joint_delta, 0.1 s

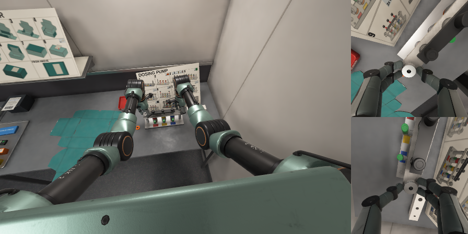R joints 42 -14 45 -11 -88 -6, 612 -101 118, 0 0 -100, 96 28 0, 27, tips 0 -21 145, 12 24 147, -12 21 147. L joints 41 -12 47 -9 -89 46, 612 122 117, 0 0 -100, -78 -62 0, 27, tips 0 23 146, 12 -21 147, -12 -21 146. Torso joints 909. Base. Head -7 57. Camera 125 -9 806, 54 -7 -84, -13 -99 0

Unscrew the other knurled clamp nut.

R500500500501499766503t500499500i500500500m500501500 L498499504498498233505t500502500i500497500m500498500 B500500500
